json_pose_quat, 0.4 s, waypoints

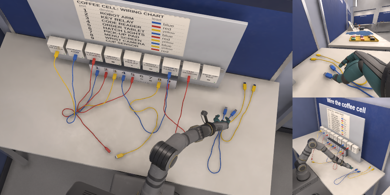R 532 -264 80, 75 -7 -65, -9 -100 0, 15, tips 12 20 105, 13 59 105, 5 36 62. Base. Camera -87 -19 1755, 36 7 -93, 20 -98 0
{"arm": {"position": [0.532, -0.264, 0.080], "rotation": [0.018, 0.909, -0.041, 0.415], "gripper": 0.015, "thumb": [0.012, 0.020, 0.105], "index": [0.013, 0.059, 0.105], "middle": [0.005, 0.036, 0.062]}, "base": [0.000, 0.000, 0.000]}

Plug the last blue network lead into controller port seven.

{"arm": {"position": [0.537, -0.279, 0.046], "rotation": [0.020, 0.906, -0.040, 0.422], "index": [0.013, 0.058, 0.105]}}
